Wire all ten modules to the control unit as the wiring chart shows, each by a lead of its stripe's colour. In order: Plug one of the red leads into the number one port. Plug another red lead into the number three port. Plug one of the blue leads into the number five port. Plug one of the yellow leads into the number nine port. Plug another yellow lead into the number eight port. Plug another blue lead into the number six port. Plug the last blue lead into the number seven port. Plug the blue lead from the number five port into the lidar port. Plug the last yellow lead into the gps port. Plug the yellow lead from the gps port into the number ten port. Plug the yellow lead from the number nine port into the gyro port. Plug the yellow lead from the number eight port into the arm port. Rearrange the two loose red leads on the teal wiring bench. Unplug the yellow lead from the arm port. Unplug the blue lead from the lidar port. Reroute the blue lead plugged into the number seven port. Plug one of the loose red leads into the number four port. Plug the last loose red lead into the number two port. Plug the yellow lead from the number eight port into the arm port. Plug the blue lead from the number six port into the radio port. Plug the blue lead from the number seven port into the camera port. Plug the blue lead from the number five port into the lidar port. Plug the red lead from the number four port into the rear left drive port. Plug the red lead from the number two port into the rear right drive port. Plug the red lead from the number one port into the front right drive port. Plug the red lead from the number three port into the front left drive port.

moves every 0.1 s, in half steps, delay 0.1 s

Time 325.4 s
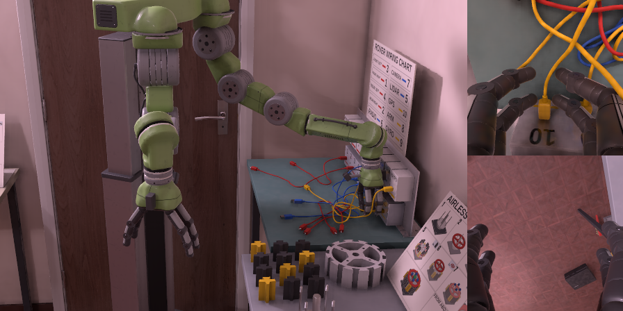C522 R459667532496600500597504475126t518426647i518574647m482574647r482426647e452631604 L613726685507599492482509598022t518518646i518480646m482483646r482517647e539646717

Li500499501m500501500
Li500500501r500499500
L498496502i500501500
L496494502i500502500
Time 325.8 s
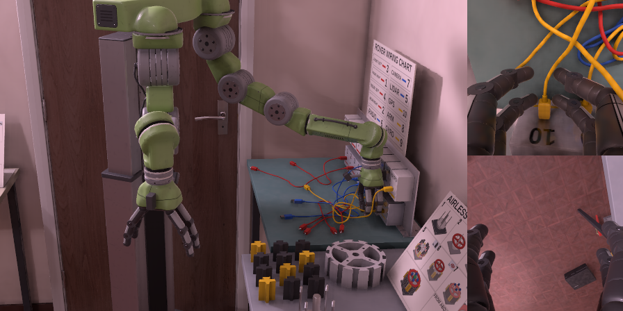C522 R459667532496600500597504475126t518426647i518574647m482574647r482426647e452631604 L613726685507599492481509598021t518517646i518480647m482484646r482517647e539646717

L496492502i500502500
L496486502i500503500
L494480502
L488470504500500502500
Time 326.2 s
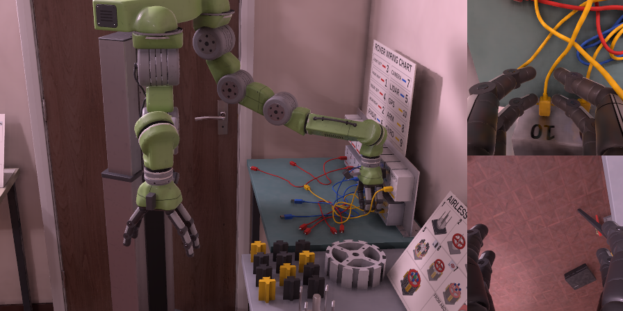C522 R459667532496600500597504475126t518426647i518574647m482574647r482426647e452631604 L613724685507599492481509598019t518517646i518482647m482484646r482516647e538646717

L482452506502500502500
L468438509504498502500
L450432509506496502500
L430440511506490502500
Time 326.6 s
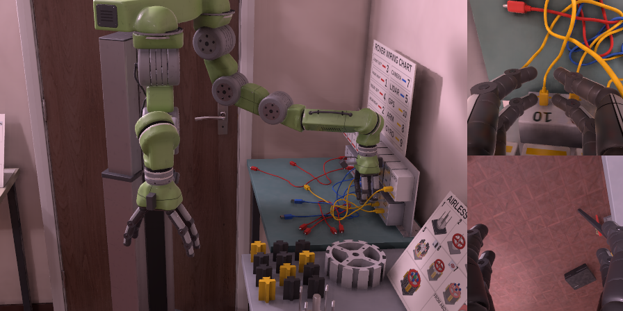C522 R460667532496600500597504475126t518426647i518574647m482574647r482426647e452631604 L606712686507600494480507598018t518517646i518483647m482484646r482516647e532646719

L416454516506482502500
L418472522504474502500
L437486531502466504500
L455496539502462504500
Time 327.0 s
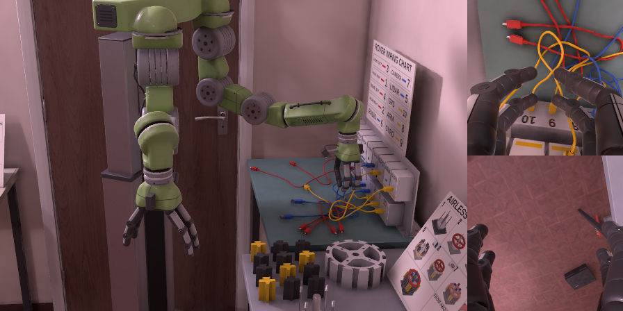C522 R459667532496600500597504475126t518426647i518574647m482574647r482426647e452631604 L590704690508600498463505593018t518517646i518483647m482484646r482516647e518648723

L465500543502462504500
L467500543502462504500
L469500541502462502500
L467500541502462502500
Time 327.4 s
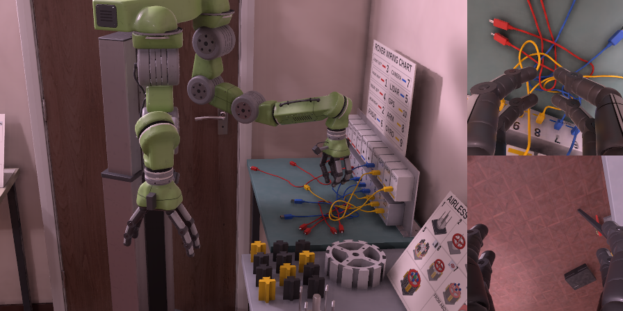C522 R460667532496600500597504475126t518426647i518574647m482574647r482426647e452631604 L581704699506600501438503579018t518517646i518483647m482484646r482516647e510649728

L467500543502462502500
L471502543502462502500
L477504544502462502500
L483506544500462502500
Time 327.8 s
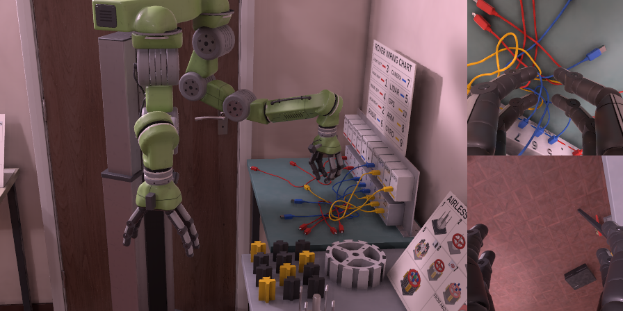C522 R459667532496600500597504475126t518426647i518574647m482574647r482426647e452631604 L574705707505600504419502558018t518517646i518483647m482484646r482516647e504648733

L487510546500462502500
L489512548500462502500
L493514550500462502500
L495514550500462500500
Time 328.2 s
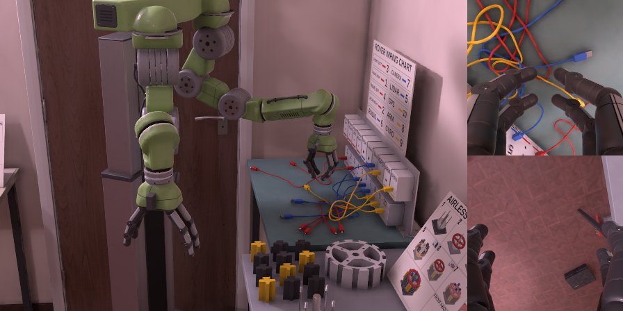C522 R459667532496600500597504475126t518426647i518574647m482574647r482426647e452631604 L571707716502600505406501533018t518517646i518483647m482484646r482516647e500648736

L495514548500462500500
L495514548500462500500
L495514550500462500500
L495514550498462500500
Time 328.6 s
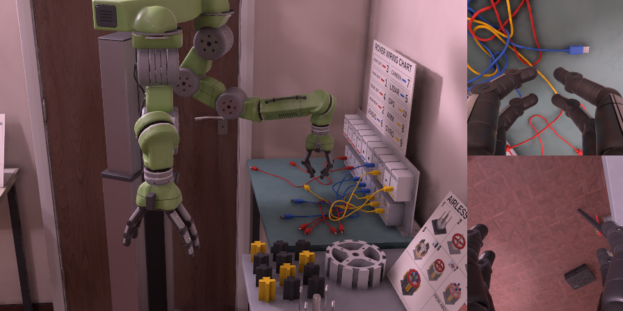C522 R459667532496600500597504475126t518426647i518574647m482574647r482426647e452631604 L569710725501600505400501506018t518517646i518483647m482484646r482516647e498649739

L495514548498464500500
L495514548500464500500
L495514550500462500500
L493520550500462500500
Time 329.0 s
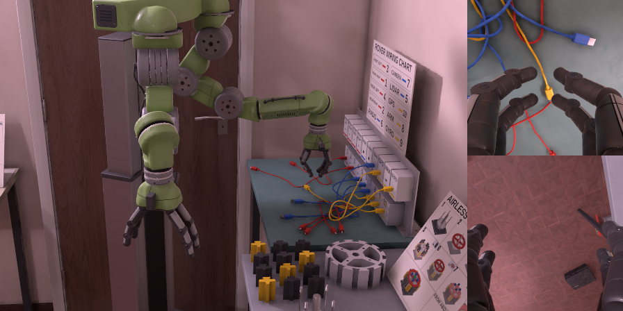C522 R459667532496600500597504475126t518426647i518574647m482574647r482426647e452631604 L568714734499600504402500478018t518517646i518483647m482484646r482516647e496649741

L495528548500462500500
L495538540500470500500
L499548528500480498500
L498548514500490498500
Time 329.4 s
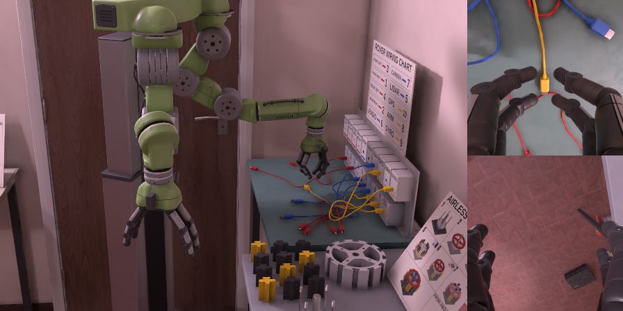C522 R459666532496600500597504475126t518426647i518574647m482574647r482426647e452631604 L567722741499600503410500457018t518517646i518483647m482484646r482516647e495651742

L498538506
L498528502
L498522502
L498518502
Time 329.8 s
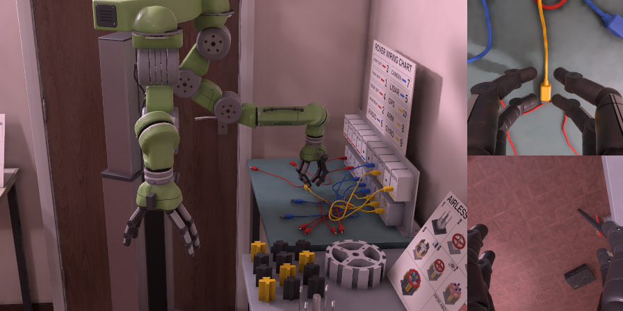C522 R459667532496600500597504475126t518426647i518574647m482574647r482426647e452631604 L567728741499600503410500456018t518517646i518483647m482484646r482516647e495654742

L498514502
L498510502
hold
L500502502
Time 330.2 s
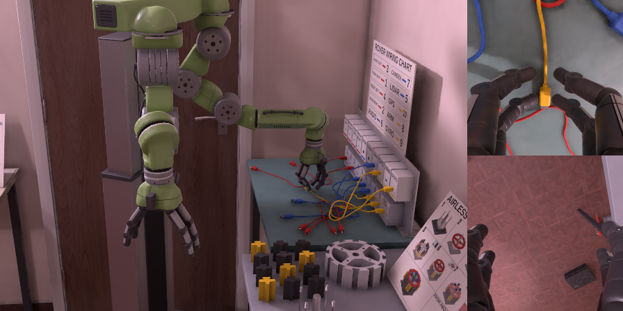C522 R459667532496600500597504475126t518426647i518574647m482574647r482426647e452631604 L567731741499600503410500456018t518517646i518483647m482484646r482516647e495655742

hold
L498500502
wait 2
Lt500502500i500499499m500498500r500502500
L498504502
